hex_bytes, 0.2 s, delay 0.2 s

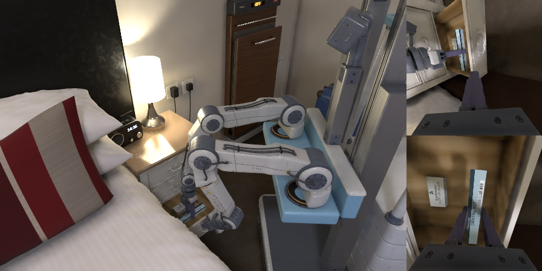R -88 1083 942, 0 100 -1, 65 0 -76, 29. L -18 985 796, -42 77 48, 50 64 -58, 0. Camera 1155, -1 55 83, 100 2 0

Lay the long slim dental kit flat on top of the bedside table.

8C07D85B4800800800C28800800800800800800FFF
